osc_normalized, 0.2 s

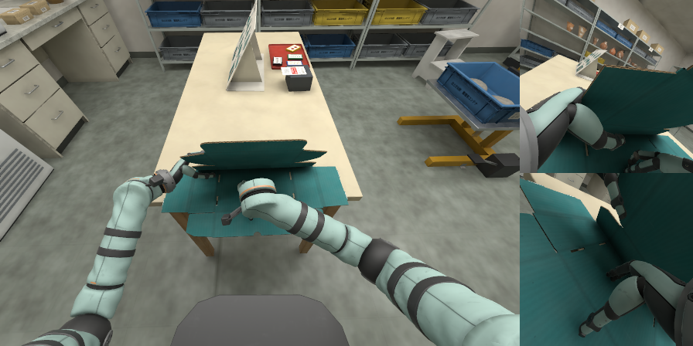R 434 41 796, -2 -1 -100, 95 30 -2, 81, tips 13 -11 103, 18 89 104, 3 90 105. L 507 139 884, 11 -95 -30, -99 -10 -7, 44, tips 12 -10 104, 18 -70 105, 2 -64 104. Base. Head 0 45. Camera 149 0 1334, 59 0 -80, 0 -100 0

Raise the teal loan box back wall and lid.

[0.000, 0.000, 0.000, 0.000, 0.000, 0.000, -1.00, 0.000, 0.000, 0.000, 0.000, 0.000, 0.000, 0.004, -0.007, 0.001, 0.182, 0.033, 0.064, 0.029, 0.065, 0.020, -0.40, -0.001, 0.042, 0.000, 0.000, -0.038, 0.000, 0.003, -0.061, 0.003, 0.000, 0.000, 0.000, 0.000, 0.000]
